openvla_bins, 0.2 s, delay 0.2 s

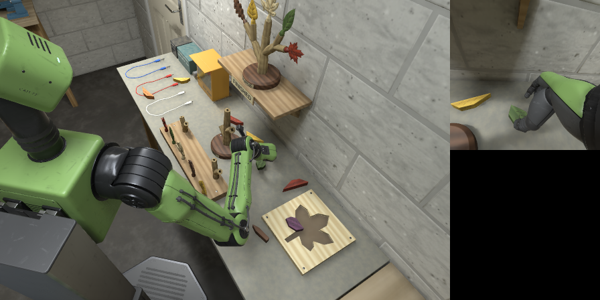R 154 20 1174, -4 28 96, 99 -8 7, 36, tips 15 12 124, 15 82 125, 6 44 74, -10 41 66. Base. Camera 986, 0 -64 -77

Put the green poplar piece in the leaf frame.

127 137 138 128 128 128 96 128 128 128 128 128 128 128 128 128 128 128 128 128 128 128
